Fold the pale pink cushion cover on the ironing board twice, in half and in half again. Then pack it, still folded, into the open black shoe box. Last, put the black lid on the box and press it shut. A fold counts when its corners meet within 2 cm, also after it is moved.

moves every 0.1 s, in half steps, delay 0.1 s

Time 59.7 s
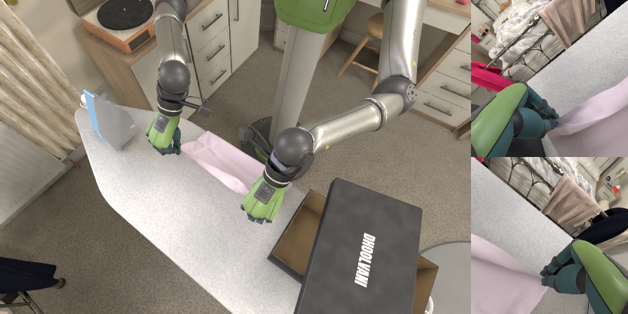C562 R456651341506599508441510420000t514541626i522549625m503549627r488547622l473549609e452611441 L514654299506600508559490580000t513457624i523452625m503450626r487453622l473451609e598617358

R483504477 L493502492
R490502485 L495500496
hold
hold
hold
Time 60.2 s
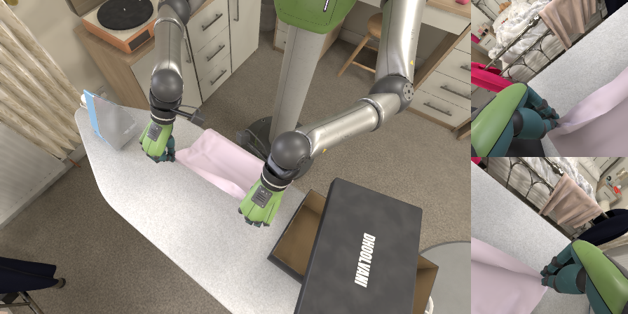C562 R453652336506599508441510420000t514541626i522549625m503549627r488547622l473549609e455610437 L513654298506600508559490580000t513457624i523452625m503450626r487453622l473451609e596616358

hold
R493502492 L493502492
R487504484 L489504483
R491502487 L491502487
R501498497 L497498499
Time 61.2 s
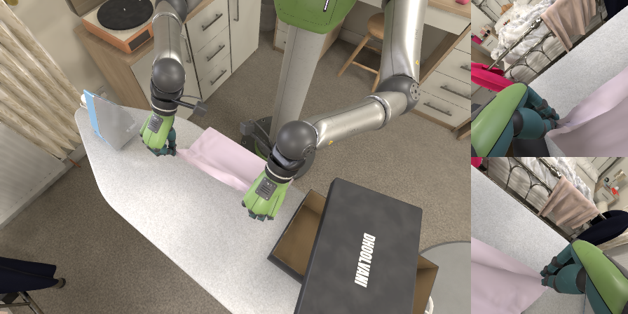C562 R456646340505600507441509420000t514541626i522549625m503549627r488547622l473549609e452609440 L515648301505600506559492580000t513457624i523451625m503450626r487453622l473451609e601616357

R534488545475500518500e467514552 L531490540476498520500
R533498548472500520500e470522555 L530496538471500522500
R536502551470500521500 L531500540471500522500
R535504547471500522500 L529506541471500522500
R533508544471500522500 L528510539471500522500
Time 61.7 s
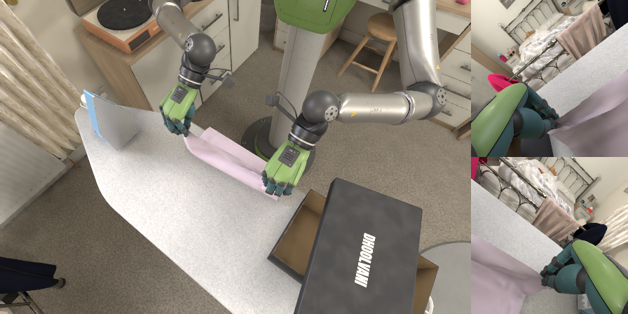C562 R465642353489598485442481421000t514541626i522549625m503548627r488547622l473549609e444613454 L523645312489598484558520579000t513457624i523452625m503450626r487453622l473451609e623625361

R533518544471500522500 L530520538470500521500
R533526544470500521500 L529526537470500521500
R529534541470500521500 L526532536471500522500
R527536538471500522500e506538533 L526534536471500522500e553544560
R525538534469500523500e510536527 L524536532471498522500e546546564
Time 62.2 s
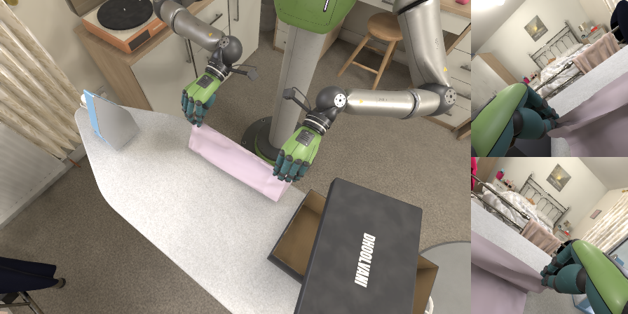C562 R473647364470586459449450430000t514541626i522549625m503548626r488547622l473549609e443623465 L530650322470586458551551569000t513457624i523452625m503451626r487453622l473451609e641636373

R523536531469500523500 L522534529469498523500
R521534530471500522500 L521534527469498523500
R520534528468500522500 L522534524468498522500
R518534525468500522500 L520532521468498522500
R516530521473500521500 L517532518472500520500
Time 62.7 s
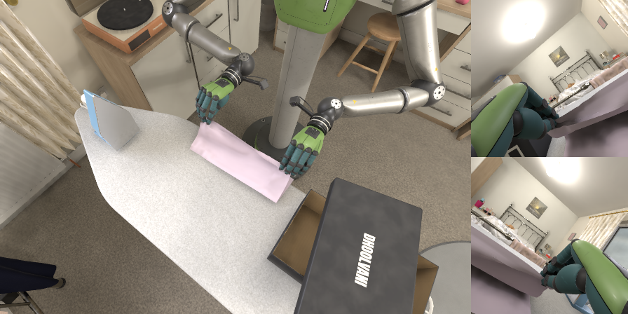C562 R478655371456567440461425446000t514541626i522548625m503548626r488547622l473549609e447634472 L535657329455566439539575553000t513457624i523451625m503451626r487453622l473451609e650650393

R511518512483500514500 L510522510482500512500
L504510503
hold
hold
hold
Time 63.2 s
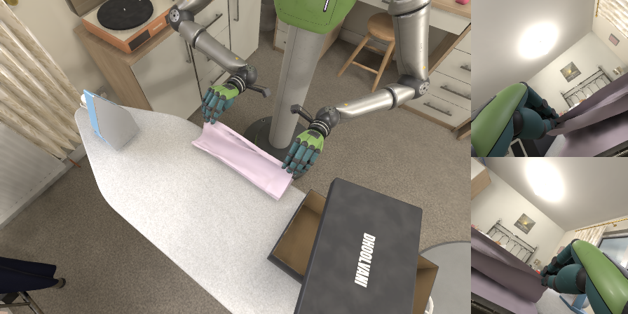C562 R481659374449550430471413460000t514541626i522548625m503548626r488547622l473549609e450639473 L538662332449550430530587540000t513457624i523452625m503451626r487453622l473451609e650658406

hold
hold
hold
hold
hold
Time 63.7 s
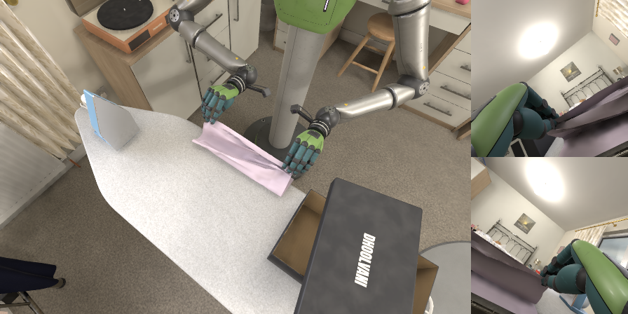C562 R481659374449550430471413459000t514541626i522548625m503548626r488547622l473549609e450639473 L538662332449550430529587540000t513457624i523452625m503451626r487453622l473451609e650658406

hold
hold
hold
hold
hold
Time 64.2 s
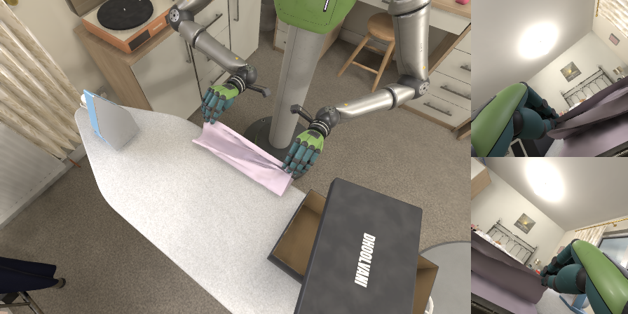C562 R481659374449550430471413459000t514541626i522548625m503548626r488547622l473549609e450639473 L538662332449550430529587540000t513457624i523452625m503451626r487453622l473451609e650658406

hold
hold
hold
hold
hold
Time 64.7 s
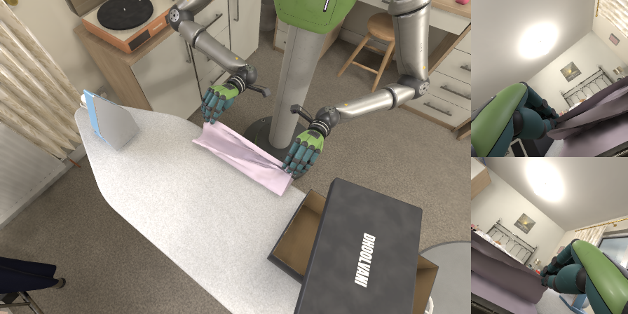C562 R481659374449550430471413459000t514541626i522548625m503548626r488547622l473549609e450639473 L538662332449550430529587540000t513457624i523452625m503451626r487453622l473451609e650658406

hold
hold
hold
hold
hold
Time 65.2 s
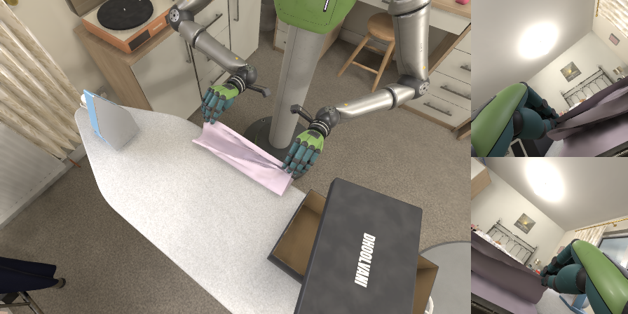C562 R481659374449550430471413459000t514541626i522548625m503548626r488547622l473549609e450639473 L538662332449550430529587540000t513457624i523451625m503451626r487453622l473451609e650658406

hold
hold
hold
hold
hold
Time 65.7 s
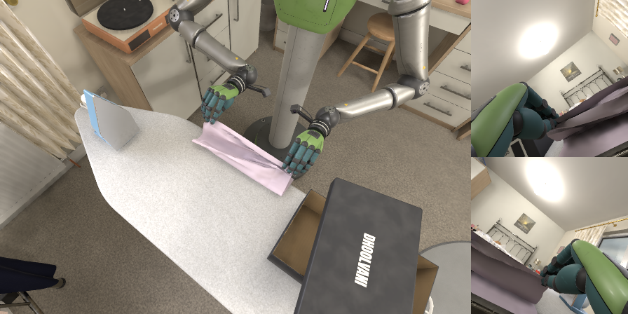C562 R481659374449550430471413459000t514541626i522548625m503548626r488547622l473549609e450639473 L538662332449550430529587540000t513457624i523451625m503451626r487453622l473451609e650658406

hold
hold
hold
hold
hold
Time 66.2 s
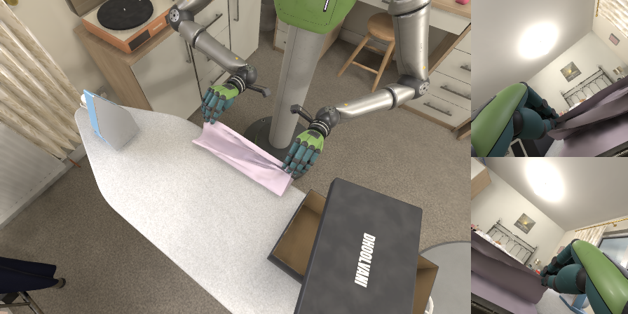C562 R481659374449550430471413459000t514541626i522548625m503548626r488547622l473549609e450639473 L538662332449550430529587540000t513457624i523451625m503451626r487453622l473451609e650658406

hold
hold
hold
hold
hold
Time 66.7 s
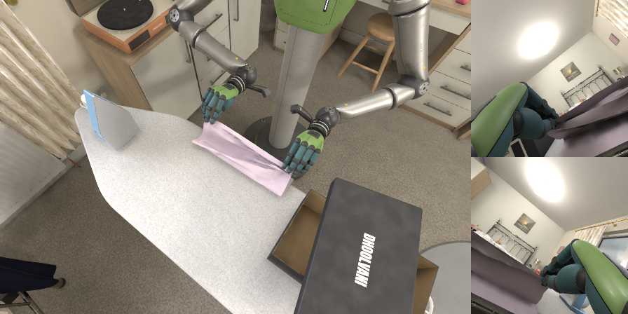C562 R481659374449550430471413459000t514541626i522548625m503548626r488547622l473549609e450639473 L538662332449550430529587540000t513457624i523451625m503451626r487453622l473451609e650658406

hold
hold
R500504500 L500504500
R501522502e503502496 L503522501
R504542503 L505540502
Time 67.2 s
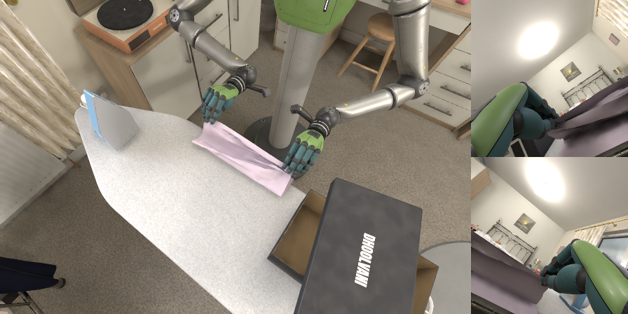C562 R481659374449550430471413459000t514541626i522548625m503548626r488547622l473549609e450639473 L538662332449550430529587540000t513457624i523451625m503451626r487453622l473451609e650658406

R503548501 L505548502
R504544503 L504544500
R501528502 L502528499
hold
hold
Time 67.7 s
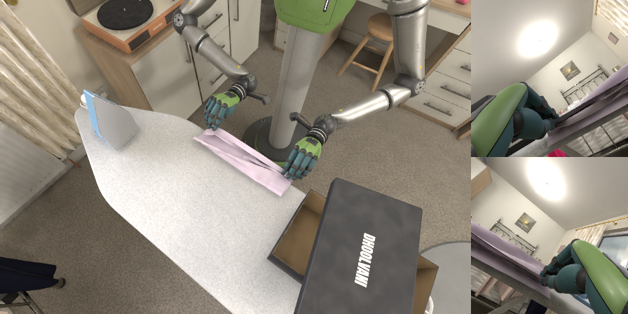C562 R481670374449550430471413459000t514541626i522548625m503548626r488547622l473549609e453642473 L539672332449550430529587540000t513457624i523451625m503451626r487453622l473451609e649660409

hold
hold
hold
hold
hold
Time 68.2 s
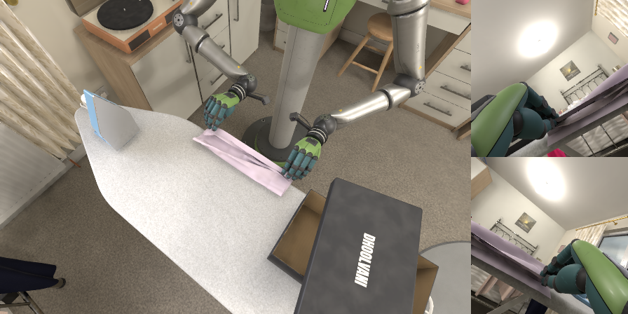C562 R481670374449550430471413459000t514541626i522548625m503548626r488547622l473549609e453642473 L539672332449550430530587540000t513457624i523451625m503451626r487453622l473451609e649660409

R500498500t503519494i498491497m501495497l500501500 Lt503486495
R500496500t502512496i498497499m501500498r499504500l499505501 L502496499t503493497i498503498m501500498r500496500l499496500
R500494500t502499498i499508501m501508499r499510500l499510501 L502494499t502504499i499491501m500492499r500490501l499490500
R500492500t501490499i499511500m501512499r500513500l499511500 L500492500t502511500i499493499m500488499r500486500l499483501
Rt501488499i499513501m500511500l500511500 Lt502514501i499485501m500492500l500488500
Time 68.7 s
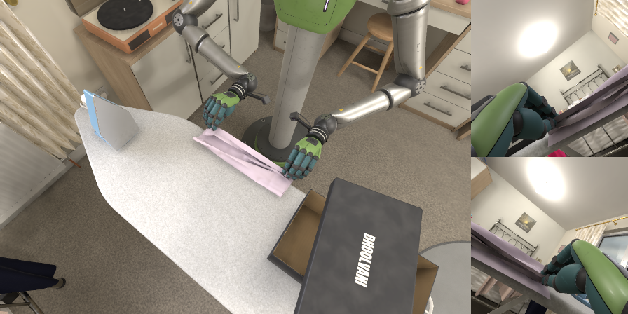C562 R481669374449550430471413459000t514542625i522551626m504551626r487551622l472553609e453642473 L539672332449550430530587540000t513456623i522449625m504448625r487449622l472447609e649659409

R498498501i499510499m500508500r500507500l500506500 L502498499i499491500m500493501r500493500
R490500510t500496500i500505499m500503500l501504500 L512500493t500504500i499495500m500497500l501499499
R479500520i500500499r500502500e483486518 L525500487e522484490
R473500526e478482523 L533498482t500499500i500501500
R471496527t500501500 L536498483t500503500i500497500m500497500r500496500l500496500
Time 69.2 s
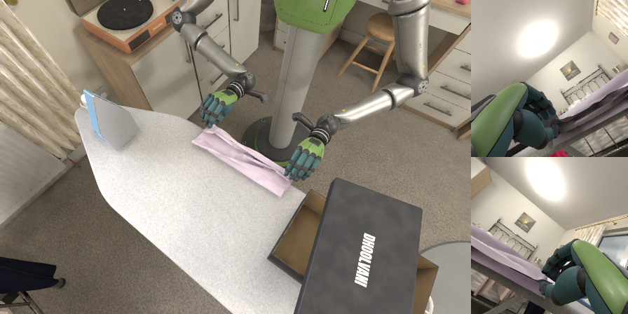C562 R479668377449550430471413459017t515531624i521563625m504562625r487563622l473564609e451640475 L542671331449550430530587540017t515469624i521438625m504438625r487437622l473436609e651658408

R484472520 L533500507t500509500i500491500m500491500r500491500l500490500
R497448511t500498500i500503500m500503500r500503500l500503500 L530502530t500514500i500486500m500487500r500488500l500488500
R494432501504500495500t500492500i500508500m500508500r500508500l500508500 L522508540495500503500t500517500i500483500m500486500r500484500l500485500
R485432492511500492500m500507500e473462501 L513514541489500508500t500514500i500486500m500486500r500486500l500486500
R477444487520500487500e472456495 L498524535483498514500
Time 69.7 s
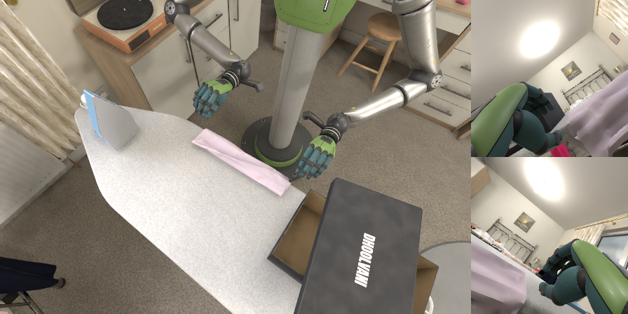C562 R475659381450552431469414458021t515529624i521565625m504565625r487566622l473567609e445635481 L550671334449548429529588539042t515482624i521424625m504425625r487424622l473423609e659654411

R475456484526500481500e475456495 L488528529479498516500l500496500
R474462482529500478500e477456494 L480528527475500518500
R471464479530500479500e477454492 L481526524477500517500
R468464479530500479500e478452489 L487516514487500509500
R465462478531500477500
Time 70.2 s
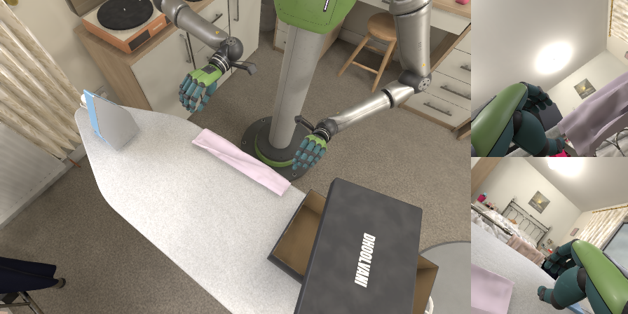C562 R469648378459571444458430442031t515524624i521570625m504570625r487571622l473572609e438623479 L548677341444528422517596523060t515490624i521416625m504416625r487415622l473413609e653659412

R467462477531500477500
R471464479528500480500
R484478488517500489500
R495492496506500494500
hold
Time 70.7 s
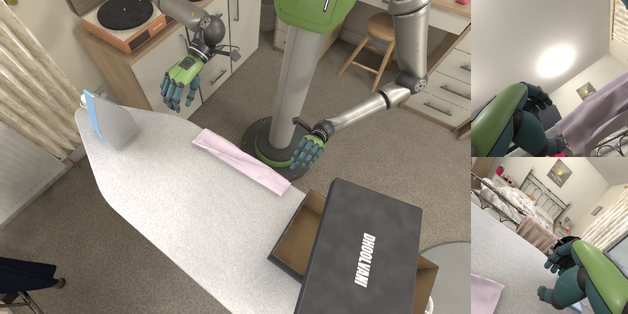C562 R461639373474590466447457427031t515523624i521570625m504570625r487571622l473572609e435612476 L547678342443524421514597520060t515490624i521416625m504416625r487415622l473413609e652659412

L500502500
hold
R502504504498500501500t500498500i500502500m500502500r500502500l500502500 Lt500502500i500499500m500499500r500499500l500499500
R517516511490500507500t500492500i500508500m500508500r500508500l500508500 L496500500505500497500t500507500i500493500m500493500r500493500l500496499
R538528520479500516500t500487500i500513500m500513500r500512500l500510500 L490500503510500493500t500512500i500488500m500488500r500488500l500492497
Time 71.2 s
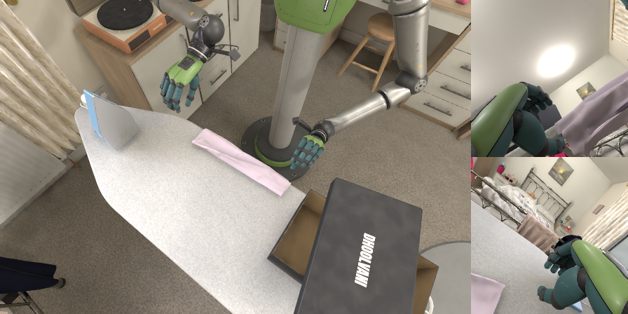C562 R461639372475591466446458427031t515523624i521570625m504570625r487571622l473572609e435612476 L547678342443524421514597520060t515490624i521416625m504416625r487415622l473413609e652659412

R550536525473500521500t500483500i500516500m500515500r500513500l500514500 L488502502513500491500t500514501i500484500m500484501r500484500l500488495
R551538527473500521500t500482500i500517500m500517500r500516500l500514498e522548502 L487502500513500491500t500515499i500488499m501485500r500485499l500488495
R554542528470500521500t501483500i500514500m500518500r500518500l500514496e525550500 L482504496513500491500m501490500r500490499
R553542526470500521500t501483499i500514500m500518500r500516500l500514494 L477504492513500491500i500496499l499495498
R549548519472500520500t500488498i500510499m500513499r500514500 L476504486511502492500t500503499m500498500
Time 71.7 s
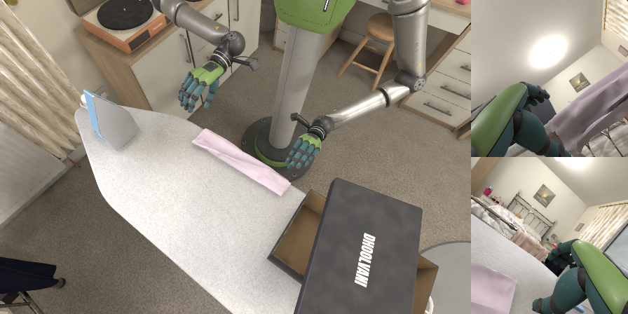C562 R473648378460575446456433440078t515500625i521593626m504593626r487593622l472593608e439624477 L543679343446537425522593530096t515510624i521398625m504396625r487395622l473398604e651660415

R548560513474500519500l500507496 L478504485510502493500
R546574500477500517500i500504499m500503500e544556481 L481506485506500494500t500501500
R540584490481500515500t500499500e549552473 L483506486504500495500
R527582483483500511500e547546477 L488510486
R516572483489500508500e541536483 L492512489
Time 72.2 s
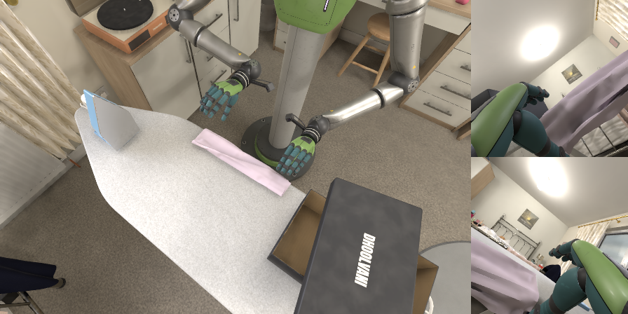C562 R485664380450553432469415457096t515488623i521603625m504607625r487607622l473601604e451640473 L537681339448546429528589537096t515513623i521395624m504394625r487394621l472397603e646662414

R501558481494500506500e526522486 L491512491
R491548480 L493510490
R488536482 L493512492
R490526485 L494510494
R493516492 L498506496
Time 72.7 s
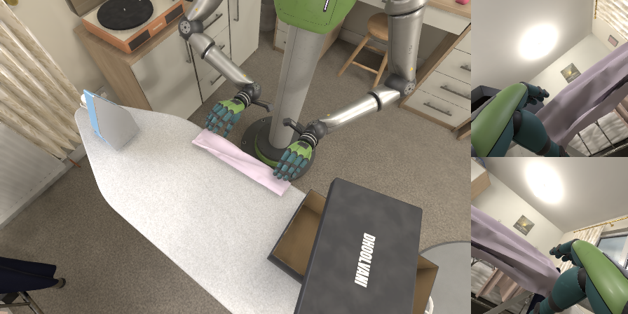C562 R485679375447546429473411462096t515488623i521604625m504607625r487607622l473601604e458646470 L535684336448547429528588537096t515512623i521395624m504394625r487394621l472397603e643663412

hold
L500500500
hold
hold
R500504500 L500502500
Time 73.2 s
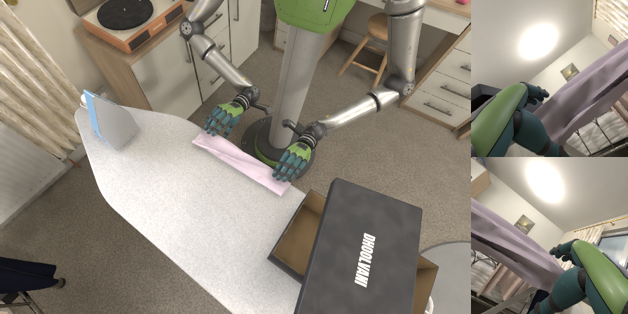C562 R485681374448547429473412462096t515488623i521604625m504607625r487607622l473601604e459646470 L535685336448547429528588537096t515512623i521395624m504394625r487394621l472397603e643663412

R500514500 L500510500
R500518500 L500512500
R500512500 L500508500
hold
R500502500 L500502500
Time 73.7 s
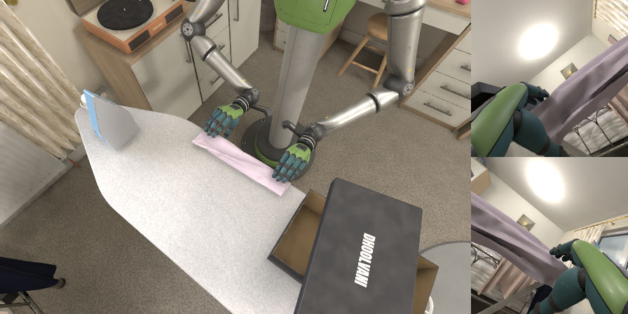C562 R484684374448547429473412462096t515488623i521604625m504607625r487607622l473601604e460647470 L535687336448547429528588537096t515512623i521395624m504394625r487394621l472397603e642663411

hold
hold
hold
hold
R502502499 L500502500
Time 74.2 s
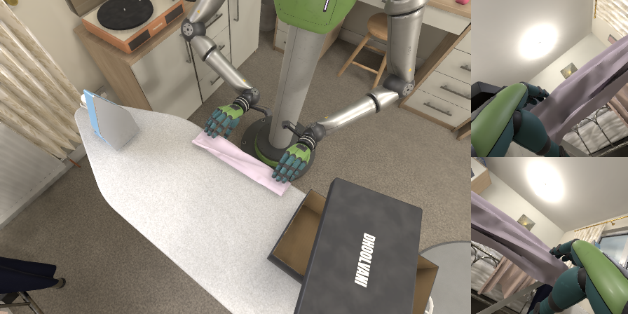C562 R484684374448547429473412462096t515488623i521604625m504607625r487607622l473601604e460648470 L535687336448547429528588537096t515512623i521395624m504394625r487394621l472397603e642663411

hold
R500504500 L500502500
L500504500
R500504500
L500502500
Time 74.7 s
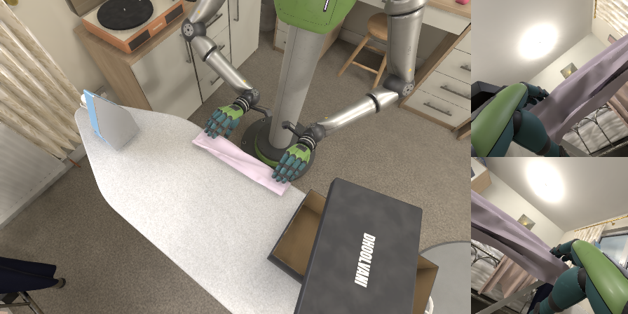C562 R485685374448547429473412462096t515488623i521604625m504607625r487607622l473601604e460648470 L535688336448547429528588537096t515512623i521395624m504394625r487394621l472397603e642663411

hold
hold
hold
L500502500
R500502500
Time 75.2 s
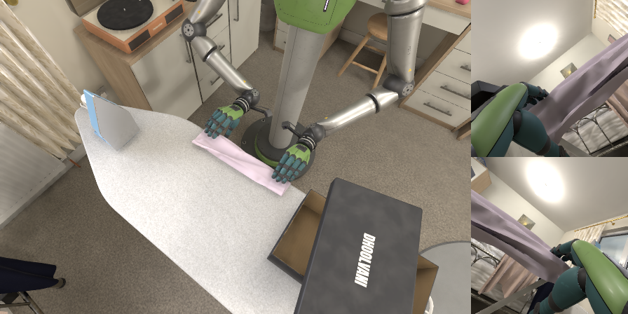C562 R485685374448547429473412462096t515488623i521605624m504607625r487607622l473601604e460648470 L535688336448547429528588537096t515512623i521395624m504394625r487394621l472397603e642663411

L500502500
R500504500 L500502500
L500504500
Rm500499500
hold
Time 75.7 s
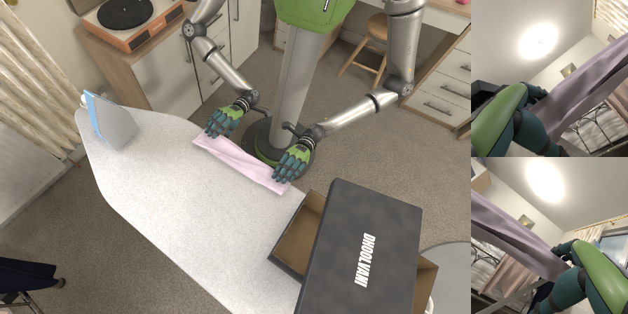C562 R485686374448547429473412462096t515488623i521606624m504607625r487607622l473601604e461648470 L535688336448547429528588537096t515512623i521394624m504393625r487394621l472397603e642663411

hold
Ri501500500
hold
R499502498m500498500 L499502498
R497502495 L495502491m500501500
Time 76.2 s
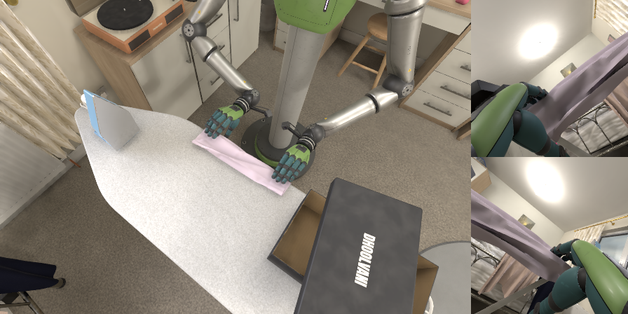C562 R485686374448547429473412462096t515488623i521606624m504607625r487607622l473601604e461648470 L535689336448547429528588537096t515512623i521394624m504393625r487394621l472397603e642663411

R494502489 L491502487
R492502486m500498500 L489502483
R492502486i500499500 L488500482i501501500m499502500
R492502486 L490500481
R492502489m500498501 L491502484
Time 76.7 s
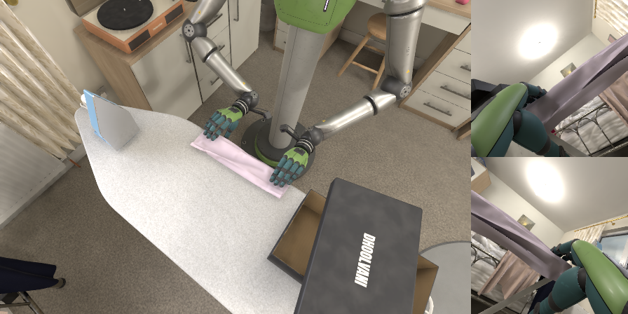C562 R484686371448546429473411463096t515488623i521606624m504607625r487607622l473601604e461648469 L533689333448546429528589537096t515513623i521394624m504393625r487394621l472397603e639663409

L495502491m500502501
R496504497 L496502497
Li500501500
hold
Li499502501
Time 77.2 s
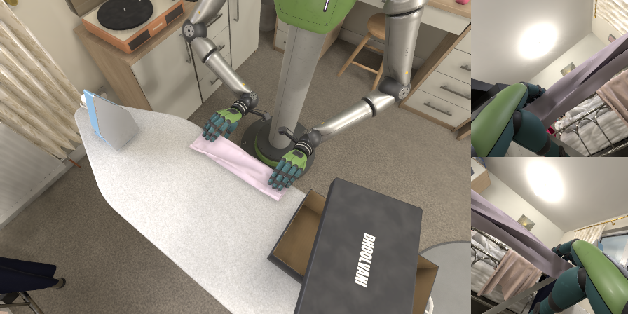C562 R483685370448546428473411463096t515488623i521605624m504606625r487607622l473601604e461648468 L532689330448546428528589537096t515513623i522394624m503393625r487394621l472397603e638663408

Li499504501
Li499506502
Li500507502m501502501
Li500508502m501502501
Li500509502
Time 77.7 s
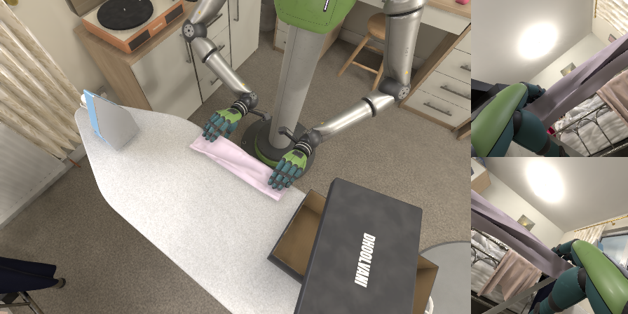C562 R483685370448546428473411463096t515488623i521605624m504606625r487607622l473601604e461648468 L532688331448546428528589537096t515513623i521395624m504394625r487394621l472397603e638663408

Li499510502
R495504496m500499500 L499504498i499511503
R493504490i500501499 L495504491i499512503
R491504487 L491506484i499512503m500501499
R490504485i500502499 L489506479m500499499
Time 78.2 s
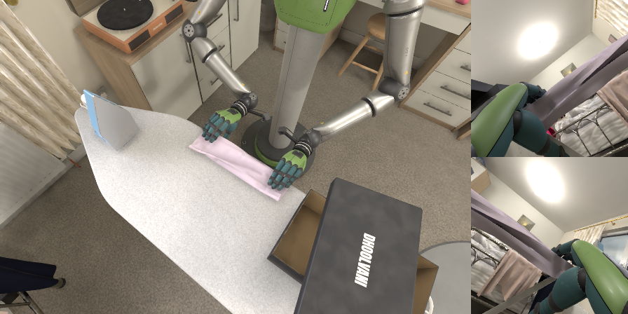C562 R483685370448546428473411463096t515488623i521605624m504606625r487607622l473601604e461648468 L531688330448546428528589537096t515513623i521397625m504395626r487394621l472397603e637663407

R490502485 L489506479
R489502483i500503498 L488508482i500511502
R491502487 L491508482
R495502491
Ri501504498m500500501 L497508495
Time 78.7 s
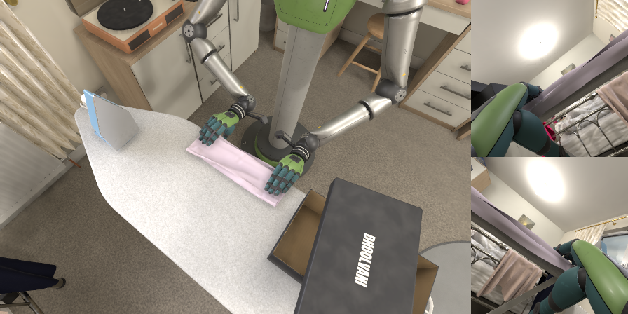C562 R480685366447546429473411462096t515488623i521606624m504606625r487607622l473601604e461647466 L529688325447545428527589536096t515513623i520399625m504394625r487394621l472397603e634663404

Ri501504498 Li500510503
hold
R500498500i501504498m500499500 L499504498
R501484502 L503486501
R503466505i500504498e483486502 L507470508i500509502
